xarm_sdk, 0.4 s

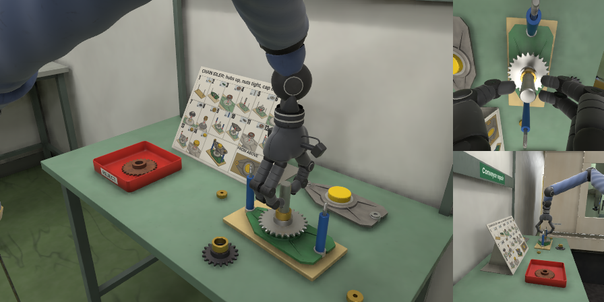R 228 -793 109, 0 -1 -100, -73 68 0, 42, tips 0 -34 158, 15 30 160, -15 30 160. Base. Camera -477 -731 562, 90 8 -44, 9 -100 0
arm.set_servo_cartesian([228.0, -793.1, 108.7, -179.8, -0.4, -132.8])
arm.set_gripper_position(232)
arm.move_thumb(0.0, -34.0, 158.3)
arm.move_index(15.2, 30.4, 160.0)
arm.move_middle(-15.2, 29.8, 159.8)
base.move(0.0, 0.0, 0.0)

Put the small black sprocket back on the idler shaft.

arm.set_servo_cartesian([225.6, -788.9, 195.9, -180.1, -0.1, -134.5])
arm.set_gripper_position(262)
arm.move_thumb(0.0, -36.1, 158.3)
arm.move_index(15.2, 33.8, 159.9)
arm.move_middle(-15.2, 34.2, 159.7)
